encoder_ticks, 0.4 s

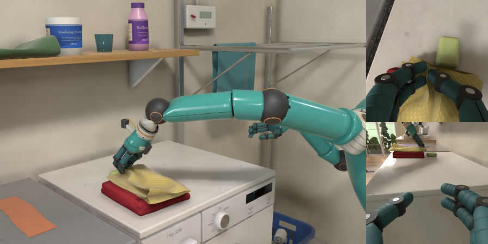R joints 64 15 -21 116 60 -60 68, 472 150 922, 20 96 -17, 98 -19 8, 39, tips 0 -28 145, 12 28 146, -12 28 147. L joints -18 118 20 47 -33 50 -126, 553 736 921, 60 10 -80, 12 -99 -3, 0, tips 0 9 147, 12 -8 148, -12 -7 148. Torso joints 333. Camera -362 1394 1317, 69 -69 -23, -71 -71 0
2775,2213,1811,3369,2731,1364,2817,39,0,-28,145,12,28,146,-12,28,147,1844,3390,2271,2581,1675,2620,617,0,0,9,147,12,-8,148,-12,-7,148,333

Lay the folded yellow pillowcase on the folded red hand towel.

2776,2213,1811,3369,2731,1364,2817,39,0,-29,145,12,27,146,-12,27,146,1816,3409,2284,2530,1713,2654,593,0,0,-4,141,12,3,143,-12,4,143,333
